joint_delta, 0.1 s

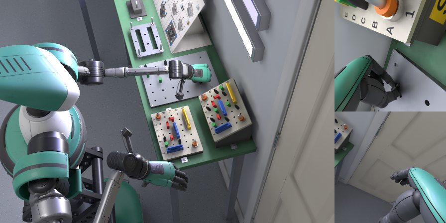R joints 101 84 -71 144 -100 87 -120, 350 -225 340, 0 0 -100, 100 0 0, 96, tips 15 -12 123, 21 106 124, 4 106 125, -13 107 122, -28 104 102. L joints 21 28 -15 84 3 -57 -4, 579 370 15, 10 49 -87, -98 19 -1, 2, tips 15 -32 125, 16 -54 126, 7 -43 71, -10 -41 63, -21 -39 56. Torso joints 333. Base. Camera 336 -831 1652, 4 55 -84, 99 -14 -4

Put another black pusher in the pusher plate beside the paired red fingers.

R500499500500500500500500t500500500 L500500500498500500499498t500495499i501505499m500500498r500500499l500499499 B500500500
